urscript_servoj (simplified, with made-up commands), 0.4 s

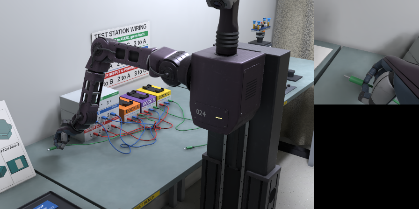R joints -10 98 -65 94 3 -39 -162, 219 -635 895, 44 -11 -89, -25 -97 0, 0, tips 15 30 90, 16 44 91, 6 37 54, -8 36 48, -18 34 44. Torso joints 773. Base. Camera 1060 560 1642, -72 -59 -37, -63 77 1
servoj([-0.1715, 1.7063, -1.1276, 1.6342, 0.0520, -0.6841, -2.8355])
rq_move(255)
set_thumb([0.015, 0.030, 0.090])
set_index([0.016, 0.044, 0.091])
set_middle([0.006, 0.037, 0.054])
set_ring([-0.008, 0.036, 0.048])
set_little([-0.018, 0.034, 0.044])
set_torso([0.773])
set_base([0.000, 0.000, 0.0000])

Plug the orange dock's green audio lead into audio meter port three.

servoj([-0.1735, 1.7499, -1.1405, 1.6676, 0.0443, -0.6731, -2.8044])
set_thumb([0.016, 0.035, 0.088])
set_index([0.017, 0.039, 0.089])
set_middle([0.006, 0.037, 0.053])
set_ring([-0.008, 0.035, 0.048])
set_base([0.000, 0.000, -0.0001])
